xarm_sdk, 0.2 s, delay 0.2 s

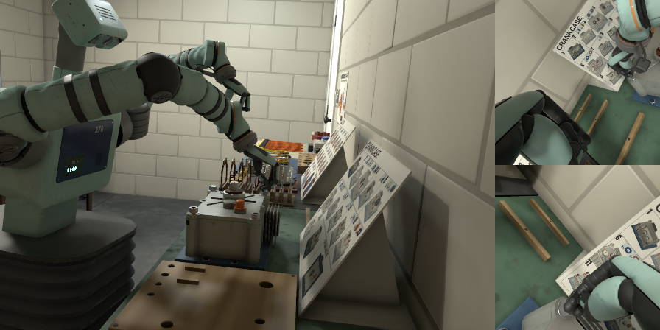R 495 193 981, 0 0 -100, 97 24 0, 0, tips 11 56 93, 16 34 98, 4 38 99. L 363 359 1143, 0 0 -100, -98 19 0, 0, tips 18 -37 67, 14 -40 105, 5 -37 62. Camera 741 -872 1241, -26 95 -18, 96 28 6
right.set_servo_cartesian([494.9, 193.4, 981.4, 179.9, 0.0, 104.0])
right.set_gripper_position(0)
right.move_thumb(11.4, 56.3, 92.9)
right.move_index(16.4, 33.6, 98.4)
right.move_middle(3.5, 38.2, 98.5)
left.set_servo_cartesian([362.7, 359.3, 1143.2, -180.0, -0.1, -101.2])
left.set_gripper_position(0)
left.move_thumb(17.9, -36.9, 67.4)
left.move_index(14.5, -39.9, 104.5)
left.move_middle(4.9, -36.8, 62.5)

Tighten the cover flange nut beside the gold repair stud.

right.set_servo_cartesian([495.2, 193.2, 980.4, 179.9, -0.1, 104.0])
right.set_gripper_position(107)
right.move_thumb(12.7, 26.6, 104.0)
right.move_index(17.4, 52.2, 105.4)
right.move_middle(3.2, 52.5, 105.5)
left.set_servo_cartesian([362.8, 358.9, 1143.4, -180.0, -0.1, -101.2])
left.move_thumb(17.9, -36.9, 67.5)
left.move_index(14.2, -40.4, 104.8)
left.move_middle(4.9, -37.1, 62.2)
